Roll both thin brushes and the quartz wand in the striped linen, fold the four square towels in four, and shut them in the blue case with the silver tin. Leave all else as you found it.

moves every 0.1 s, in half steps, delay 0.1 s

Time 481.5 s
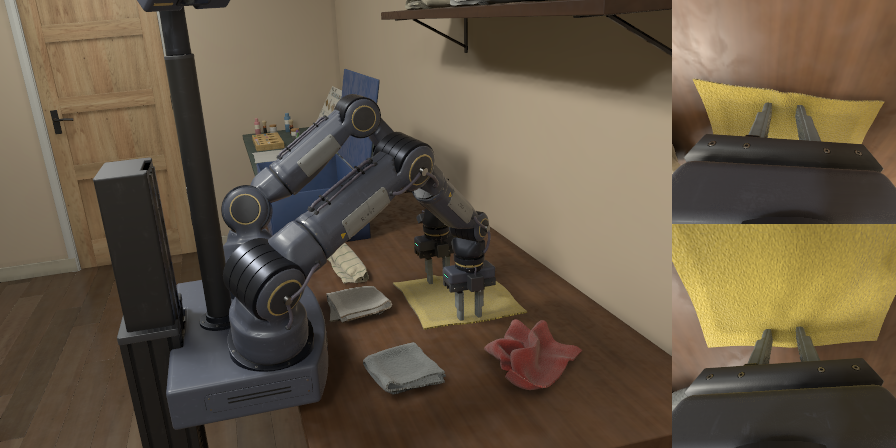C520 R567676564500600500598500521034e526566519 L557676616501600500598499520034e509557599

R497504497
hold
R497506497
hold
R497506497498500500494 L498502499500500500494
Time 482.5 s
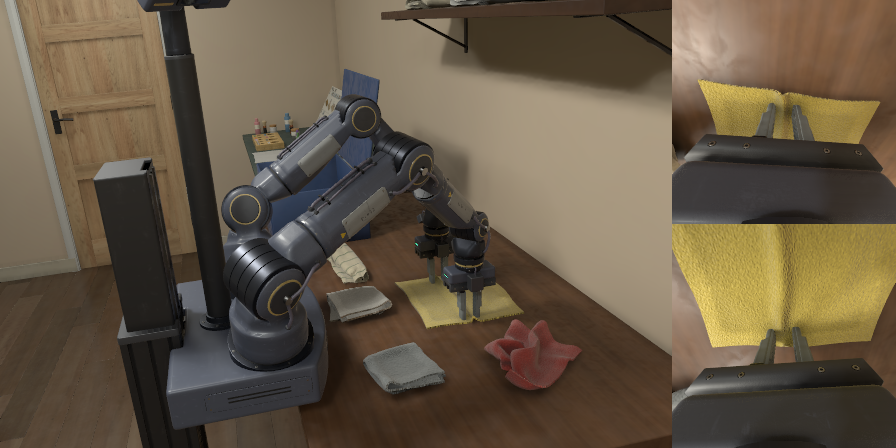C520 R567676564500600501598500521018e526566519 L557676616500600501598500520017e509557599

hold
hold
R498506499498500500493 L496504499500500500494
hold
hold
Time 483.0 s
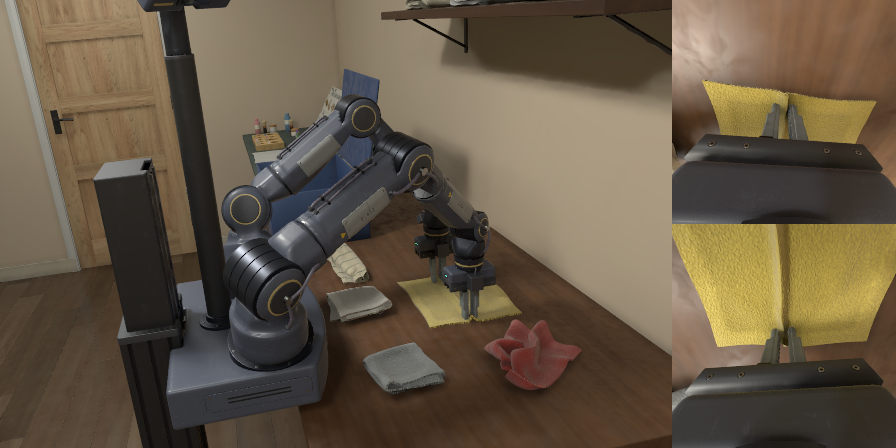C520 R567676564500600500598500521011e526566519 L557676616501600500598499520012e508557599

R497506497
R497506497500500500497 L498504499500500502496
R497506497500500500504
hold
hold
R497506497500500500492 L498504499500500500497
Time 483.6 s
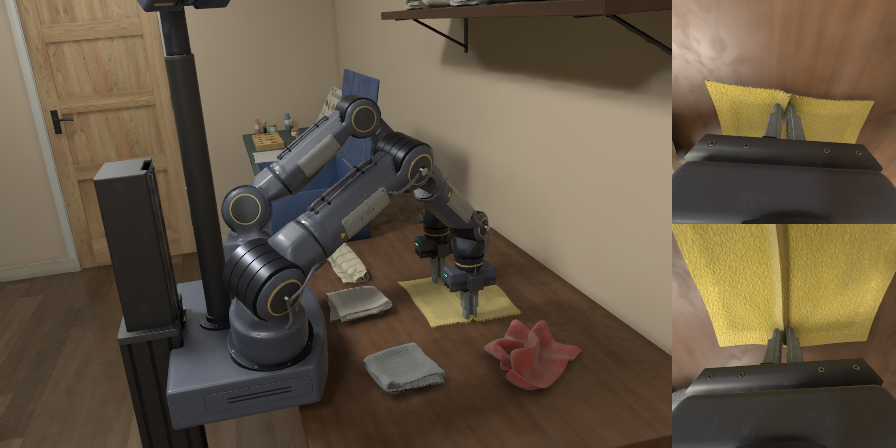C520 R567676564500600500598500521007e526566519 L557676616500600500598500520007e509557599

hold
R497506497500500500497
hold
L498504499500500500497
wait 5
R497500497 L498496499
R497490497 L496486499
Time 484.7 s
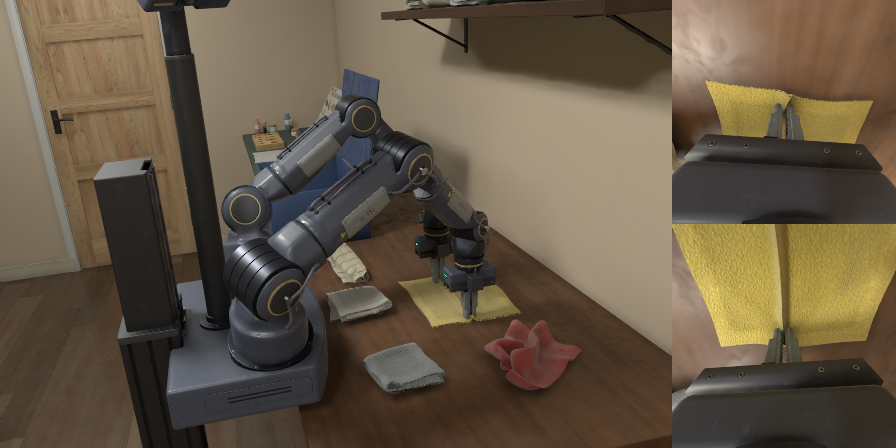C520 R567676564501600501598499521004e526566519 L557676615500600500598500521004e509557599

R497478497498498500500 L496474499
R498464499 L496462499
R498452499 L498452500
R497446497 L498446500
R497442497 L496442499
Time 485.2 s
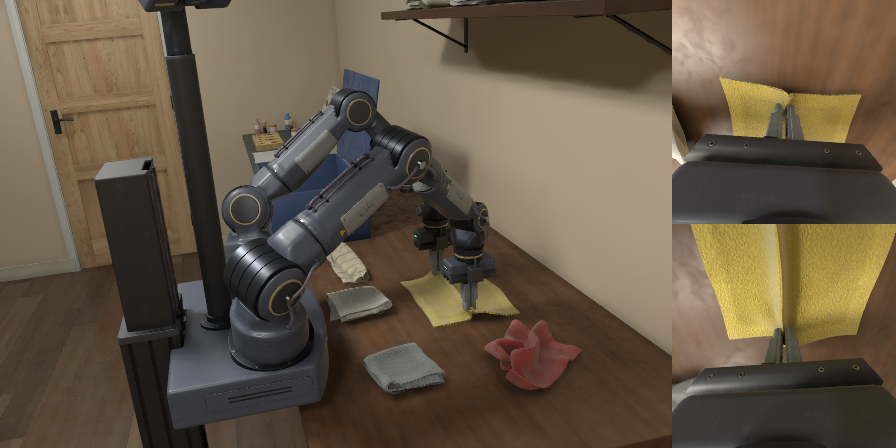C520 R567669564500600500598500521004e525562517 L556669615500600500598500520004e505552598

R493444496499500502500 L491442498500498502500
R488444495 L487442497
R484446494 L482446494
R477448491 L474448494
R471452491 L469452493
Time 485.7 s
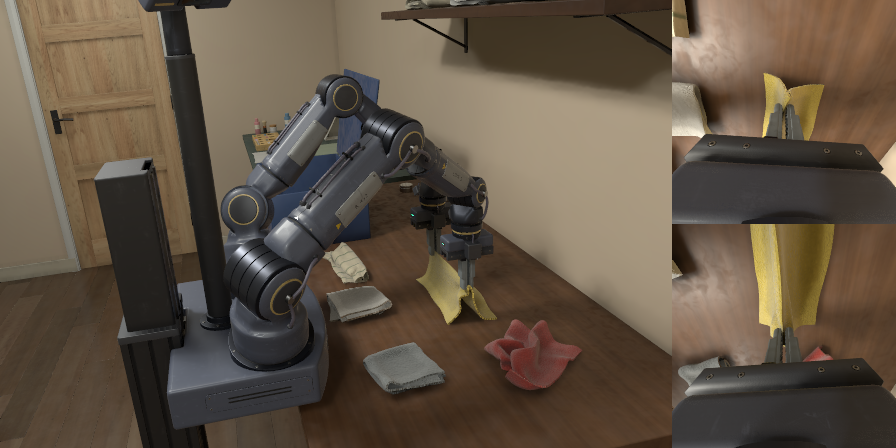C520 R565654563499600499598501521004e521553514 L554654615500600500598500521004e498543597

R465456490 L465456492
R460460489 L460460489
R453470487 L452468490
R449480486 L448478489
R447486487 L445488487
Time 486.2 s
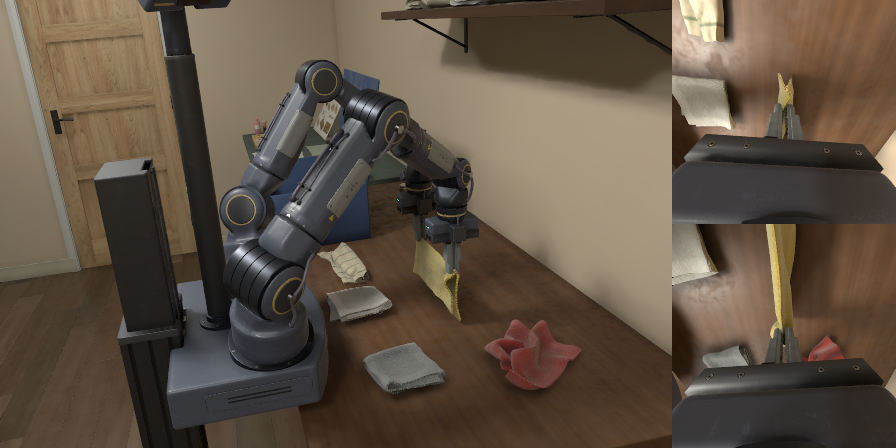C520 R555644561499600499598501521004e514543509 L544643613500600500598500521004e486534596

R447492487 L445492487
R445494485 L445494487
R445496485 L445496487
R449496486 L450496488
R460496489 L458496490
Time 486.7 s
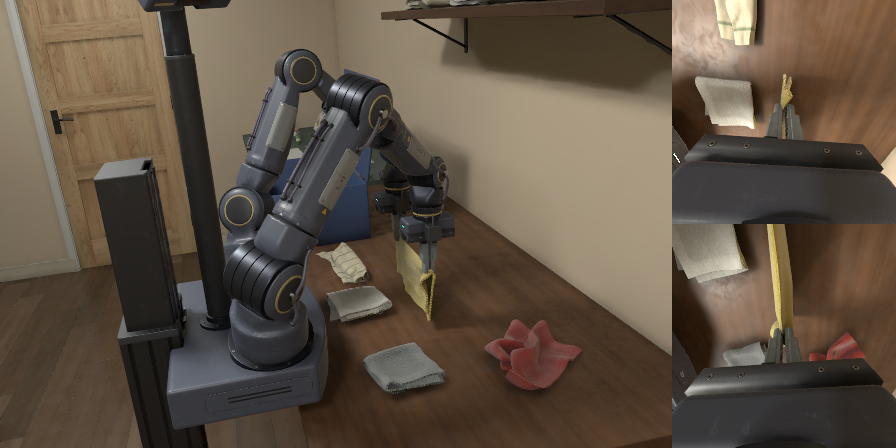C520 R541642558500600499598501521004e507536505 L530641610500600500598500521004e476528596

R469498491 L469496493
R478498493 L478498493
R486498495 L487498497
hold
hold
